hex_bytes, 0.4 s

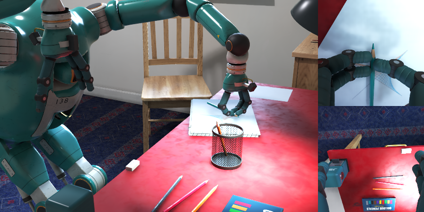R -211 292 829, 0 100 0, 48 0 88, 126, tips 0 -75 146, 12 74 147, -12 74 147. L 236 512 1217, 0 100 0, -86 0 -52, 1, tips 0 11 130, 12 -7 131, -12 -7 130. Camera 536, -1 36 93, 100 2 0

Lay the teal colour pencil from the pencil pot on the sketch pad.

8007FF8008008008000008008008008008008008008008007FF8038767FE7F3805FFF800800800800800800800800800
